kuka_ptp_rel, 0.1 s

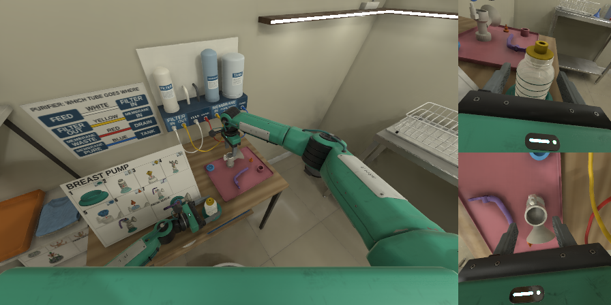R joints 73 8 -83 61 -106 85 -69, 696 -7 912, 0 0 -100, 86 52 0, 60. L joints -10 37 -36 112 -64 14 -95, 427 76 835, 56 -82 -14, -82 -57 0, 81. Torso joints 707. Base. Camera 135 1 1498, 68 0 -73, 0 -100 0

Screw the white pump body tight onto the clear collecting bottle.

R: PTP_REL {A1 -0.24, A2 -0.16, A3 -0.12, A4 -0.47, A5 -0.13, A6 -0.34, A7 -0.24}
